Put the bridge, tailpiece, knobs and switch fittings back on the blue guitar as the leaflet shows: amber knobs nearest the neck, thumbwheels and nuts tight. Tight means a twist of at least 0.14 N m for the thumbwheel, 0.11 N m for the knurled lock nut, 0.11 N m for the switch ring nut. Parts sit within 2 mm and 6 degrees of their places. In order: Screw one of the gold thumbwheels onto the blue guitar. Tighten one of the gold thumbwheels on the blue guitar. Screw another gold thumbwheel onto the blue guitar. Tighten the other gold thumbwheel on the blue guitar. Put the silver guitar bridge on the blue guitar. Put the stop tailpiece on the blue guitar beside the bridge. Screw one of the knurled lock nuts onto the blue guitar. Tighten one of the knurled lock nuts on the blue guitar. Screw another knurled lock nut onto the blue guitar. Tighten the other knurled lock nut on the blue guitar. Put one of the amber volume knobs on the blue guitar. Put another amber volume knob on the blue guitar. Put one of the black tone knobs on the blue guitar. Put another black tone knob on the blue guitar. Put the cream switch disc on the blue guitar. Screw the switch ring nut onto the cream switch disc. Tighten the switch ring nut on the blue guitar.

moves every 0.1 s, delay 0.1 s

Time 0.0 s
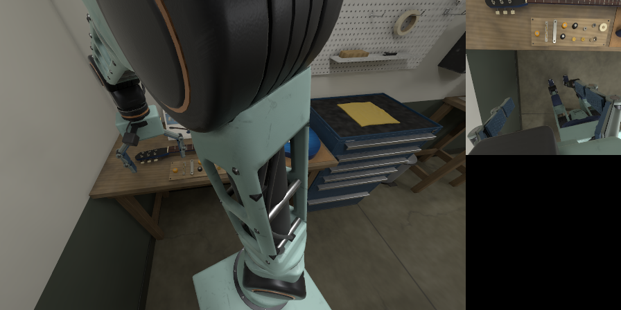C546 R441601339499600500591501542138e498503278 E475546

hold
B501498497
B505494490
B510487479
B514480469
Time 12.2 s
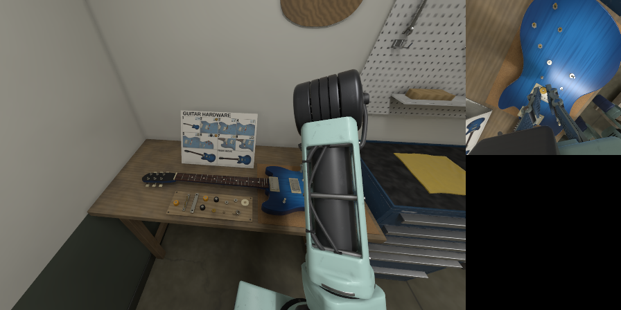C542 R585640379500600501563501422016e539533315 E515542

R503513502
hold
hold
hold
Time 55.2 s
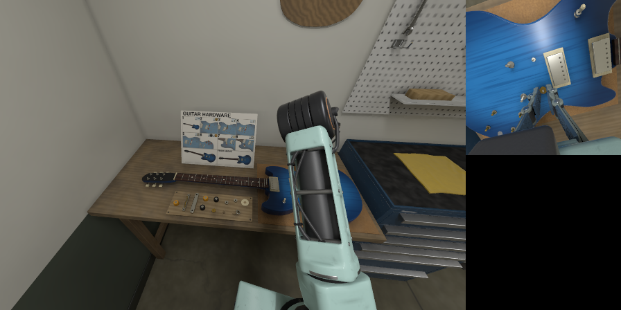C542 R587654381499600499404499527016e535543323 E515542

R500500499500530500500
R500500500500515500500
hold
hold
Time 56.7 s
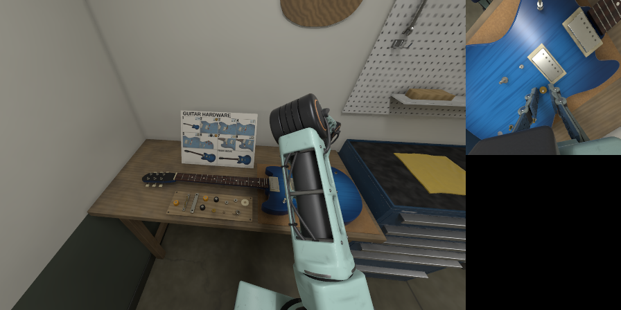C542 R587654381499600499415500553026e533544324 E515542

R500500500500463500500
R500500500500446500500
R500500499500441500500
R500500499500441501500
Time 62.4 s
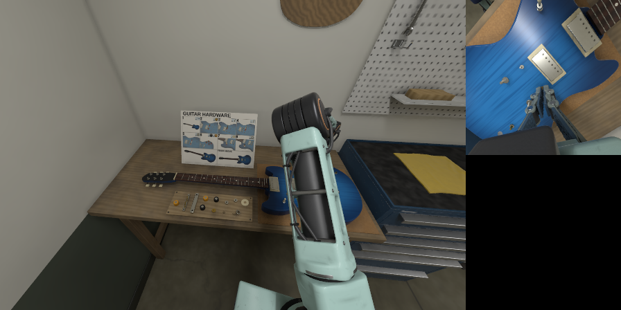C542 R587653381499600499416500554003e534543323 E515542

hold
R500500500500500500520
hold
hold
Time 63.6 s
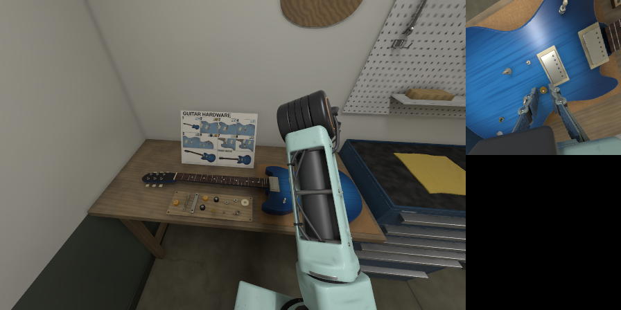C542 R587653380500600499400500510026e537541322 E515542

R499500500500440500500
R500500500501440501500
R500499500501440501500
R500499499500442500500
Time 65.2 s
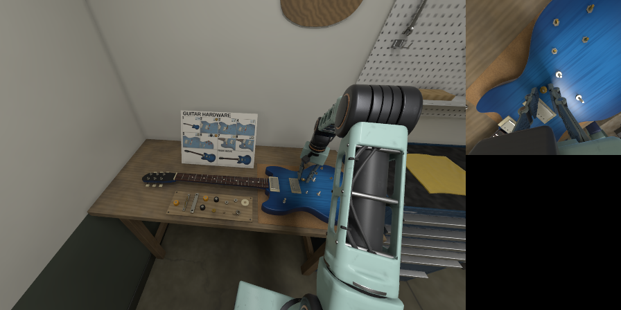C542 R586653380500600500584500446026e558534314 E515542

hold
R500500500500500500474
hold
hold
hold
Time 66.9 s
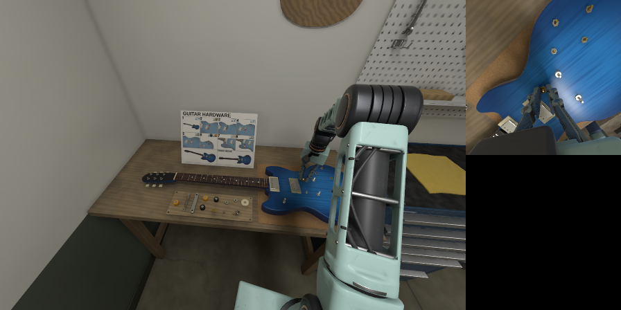C542 R587653380500600500584500446026e558534314 E515542

hold
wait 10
R500501500
hold
R500502500
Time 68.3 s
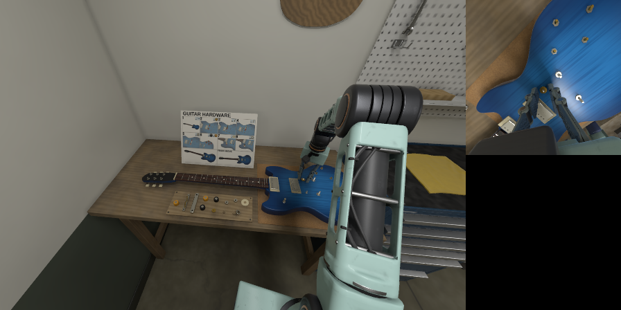C542 R586653380500600500584500446026e558534314 E515542

hold
R500501500
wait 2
R500500500500500500474
hold
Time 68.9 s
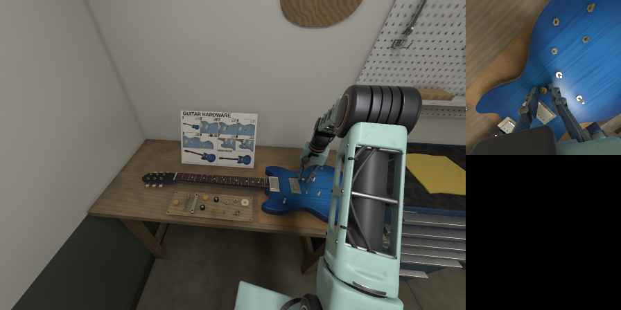C542 R586654380500600500584500446026e558534314 E515542

hold
hold
hold
hold
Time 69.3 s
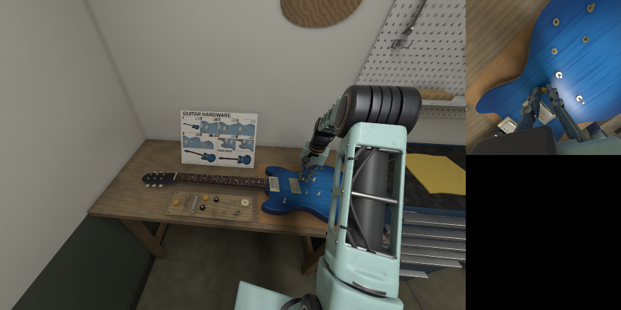C542 R586654380500600500584500446016e558534314 E515542

hold
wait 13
R500500500500507500500
R500500500500519500500
R500500500500528500500
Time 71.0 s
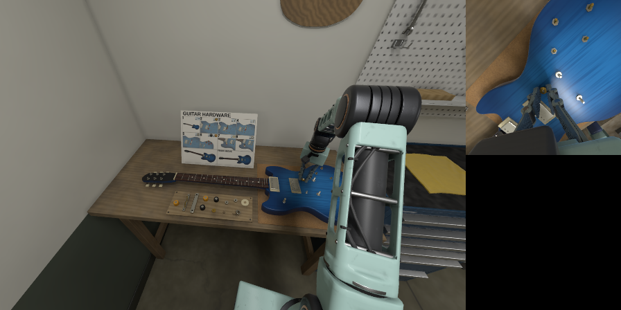C542 R586654380500600500580500440016e557534314 E515542

R500500500500524500500
hold
R500500500500502500500
hold
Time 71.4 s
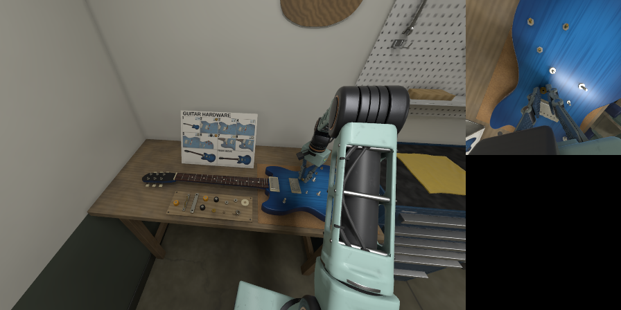C542 R586654380500600500561500421016e556535315 E515542

hold
R500500500500500500515
R500500500500500500510
hold
hold
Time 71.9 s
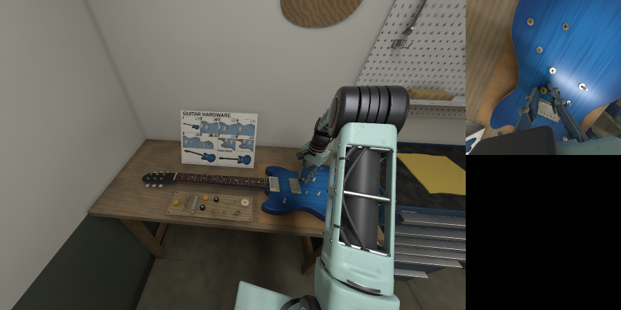C542 R586654380500600500561500421026e556535315 E515542

hold
hold
hold
R500501500501500500500
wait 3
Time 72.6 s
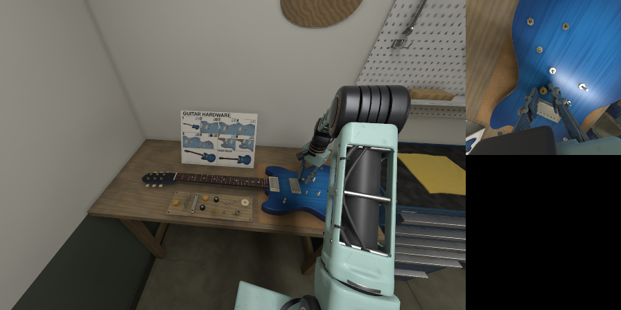C542 R586654380500600501561500421026e556534315 E515542

R500500500500500500474
hold
hold
hold
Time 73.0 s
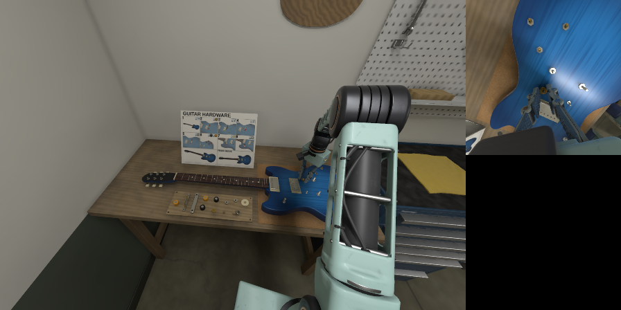C542 R586654380500600501561500421017e556534315 E515542

hold
hold
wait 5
R500500500500504500500
R500500500500510500500
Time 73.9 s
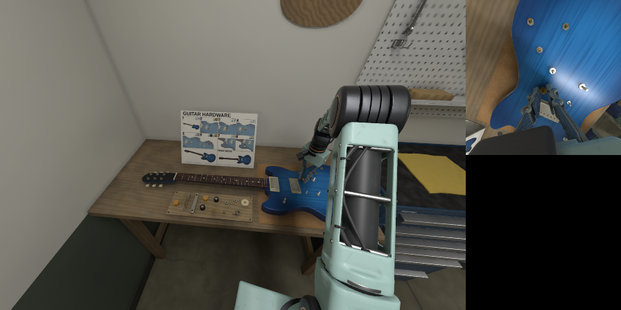C542 R586654380500600501560500420016e556534315 E515542

R500500500500514500500
R500500500500515500500
R500500500500515500500
R500500500500515500500
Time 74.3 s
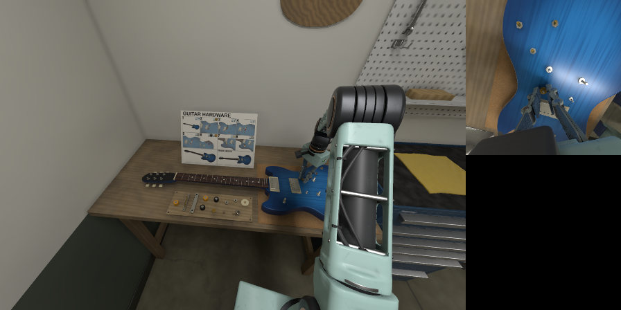C542 R586654380500600501543501410016e554535315 E515542

R500500500500515500500
R500500500500515500500
R500500500500516500500
R500500500500516500500
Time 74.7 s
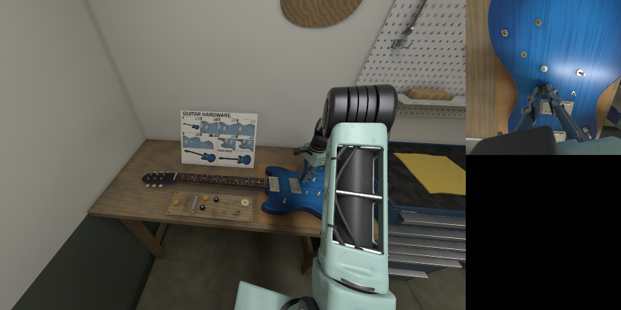C542 R587654380500600501521501402016e552535316 E515542

R500500500500515500500
R500500500500515500500
R500500500500515500500
R500500500500515500500
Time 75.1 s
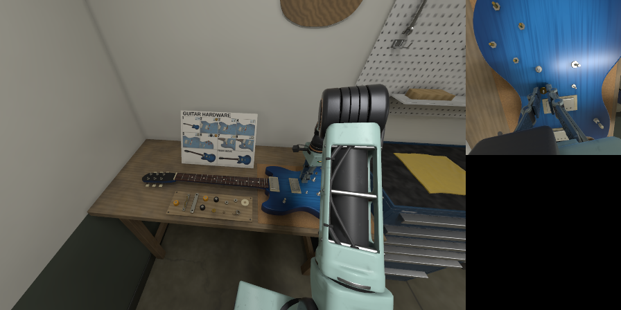C542 R587654380501600501498501400016e550536317 E515542

R500500500500515500500
R500500500500515500500
R500500500500515500500
R500500500500516500500
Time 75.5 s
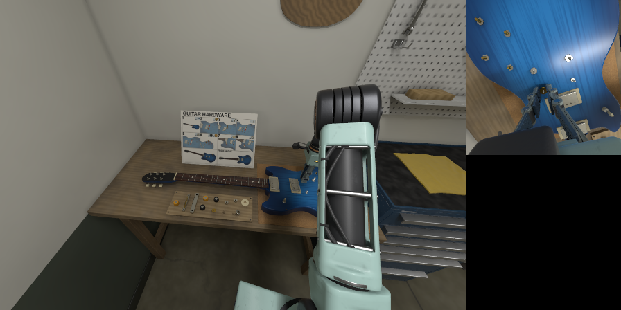C542 R587654380501600500475501403016e548536318 E515542

R500500500500512500500
hold
R500500500500501500500
hold
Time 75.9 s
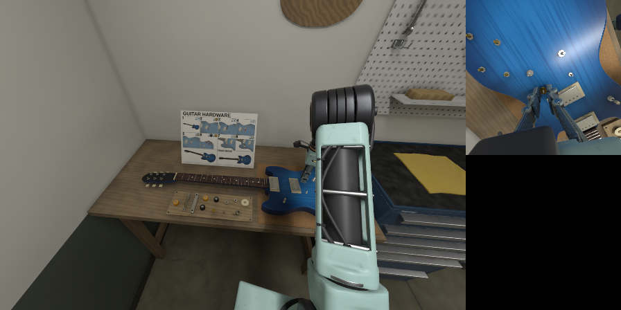C542 R587654380501600500462501408016e547537318 E515542

hold
R500500500500509500500
R500500500500525500500
R500500500500536500500
R500500500500539499500
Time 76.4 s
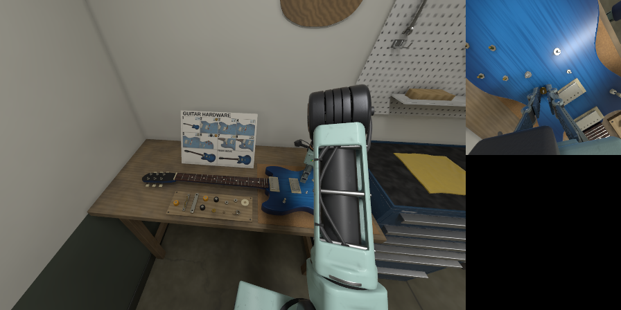C542 R587654380501600500440500420016e545537319 E515542

R500500500500539499500
R500500500500539500500
R500500500500540500500
R500500500500540500500
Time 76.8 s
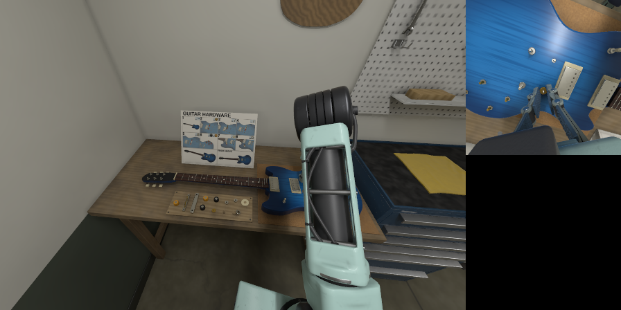C542 R587654380500600500406500467016e540540321 E515542

R500500500500540499500
R500500500500540500500
R500500500500536500500
R500500500500522500500
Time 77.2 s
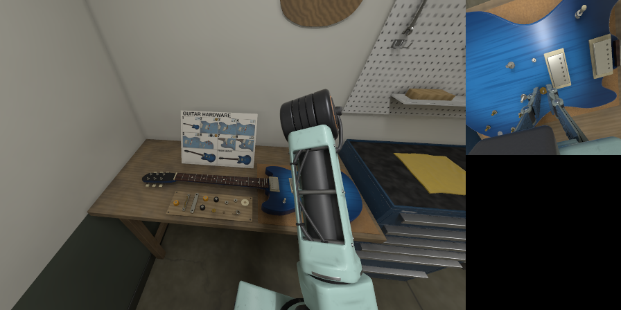C542 R587654380500600500403500526016e536542322 E515542

hold
R500500500500501500500
hold
R500500500500500500514
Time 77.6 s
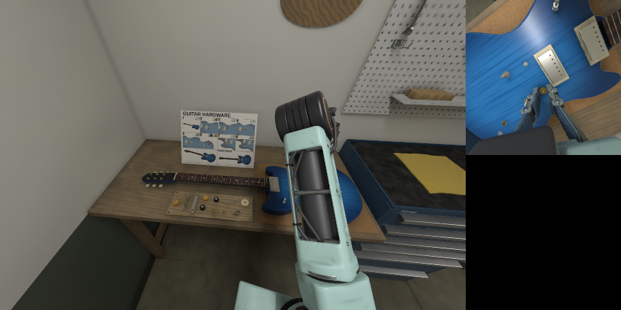C542 R587654380500600499408500538016e535543323 E515542

R500500500500500500510
hold
hold
hold
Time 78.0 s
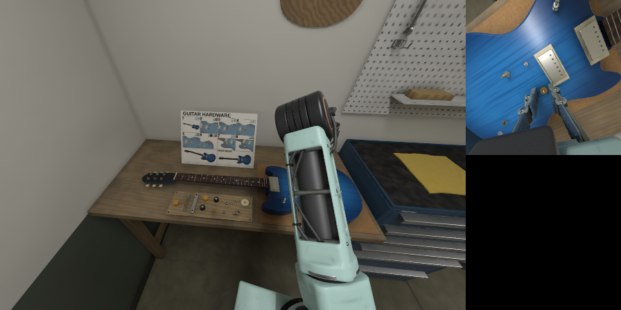C542 R587654380500600499408501538026e535542323 E515542

hold
hold
R500500500
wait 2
R500500500500487500500
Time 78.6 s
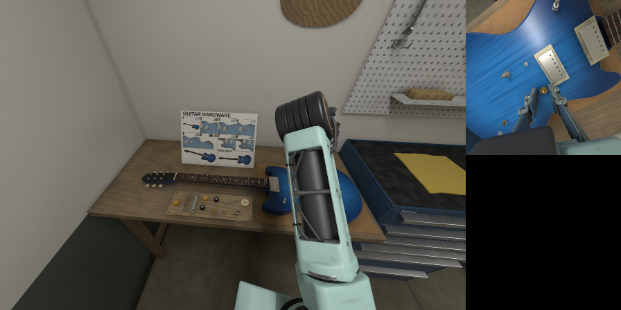C542 R587654380500600499408501538026e535542323 E515542

R499500500500463500500
R499500500500446500500
R501500500500440500500
R501500499500439500500
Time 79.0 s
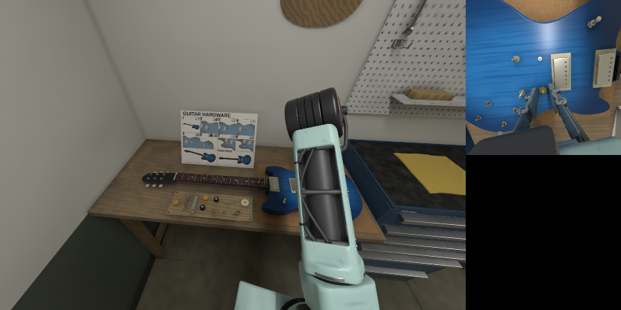C542 R587654381501600499405501470026e540539320 E515542

R501500500500440500500
R500500500500441500500
R500500500500440501500
R501500500500441500500
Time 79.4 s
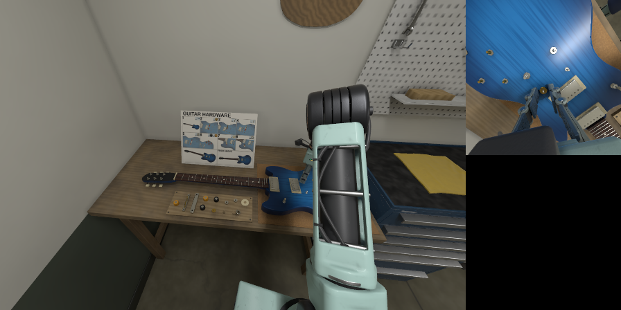C542 R587654380501600500464500407026e548536318 E515542

R501500501500440500500
R499500500500441500500
R500500500500441500500
R500500499500442500500
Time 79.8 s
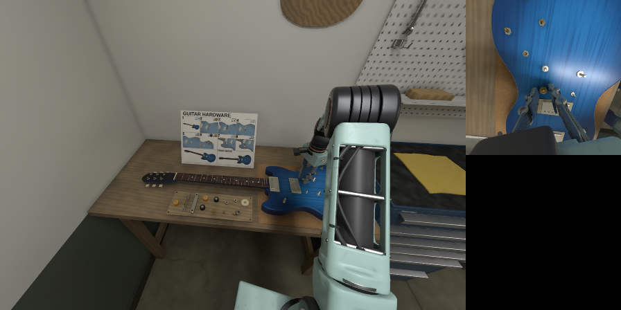C542 R586654380501600501550500414026e555534315 E515542

R500500500499440501500
R500500499499454501500
R500501499500478500500
hold
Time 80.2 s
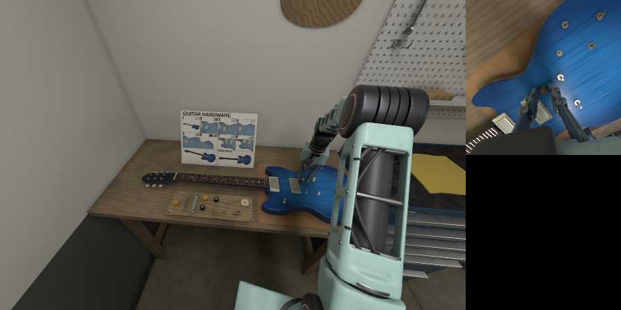C542 R587654380500600500592500462026e561534313 E515542

R499500499
R499500499
hold
hold
R500500500500500500474
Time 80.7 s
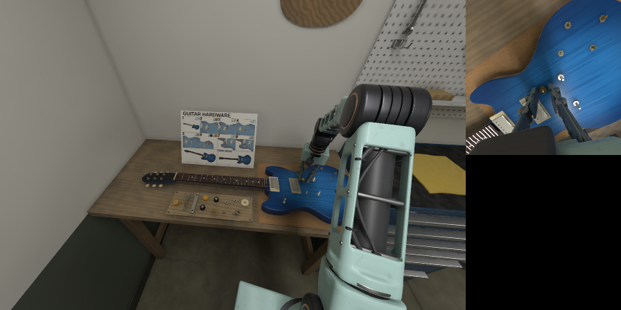C542 R587654380500600500592500462026e560534313 E515542

hold
hold
hold
hold
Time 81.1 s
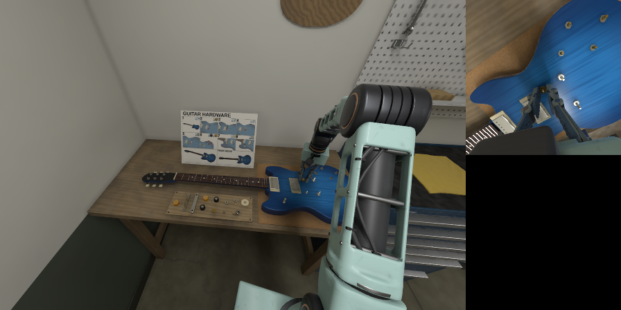C542 R586654380500600500592500462016e560534313 E515542

hold
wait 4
R500500500500509500500
R500500500500525500500
R500500501500536500500
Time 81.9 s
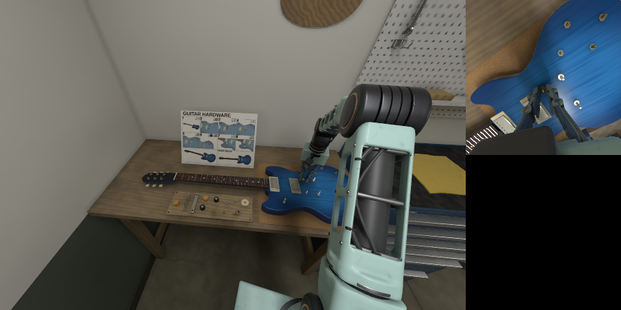C542 R586654380500600500588500452016e559534313 E515542

R500500501500539500500
R500500501500539500500
R500500501500539500500
R500500500500540499500
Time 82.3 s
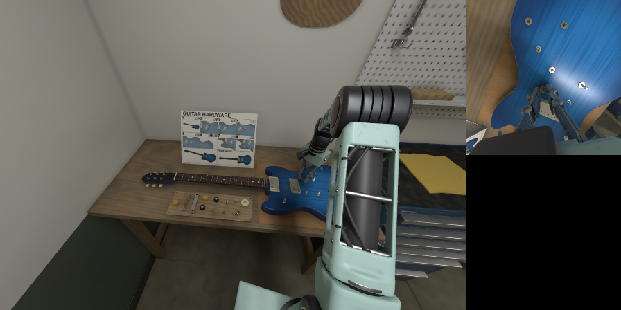C542 R586654380500600500547500412016e554535315 E515542

R500500500500539499500
R500500500500539500500
R500500501500540500500
R500500501500539499500
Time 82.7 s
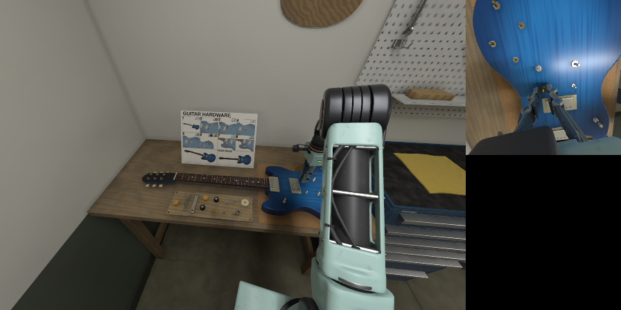C542 R586654380500600500489500401016e550536317 E515542

R500500500500539499500
R501500500500540500500
R501500500500540500500
R500500500500540499500
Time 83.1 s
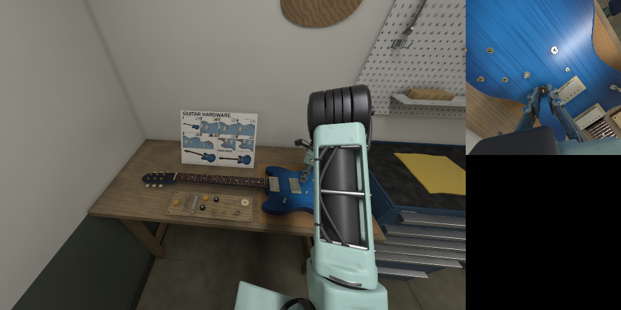C542 R587654381500600500435500424016e545538319 E515542

R500500500500539499500
R500500500500539500500
R501500500500539500500
R501500500500539500500
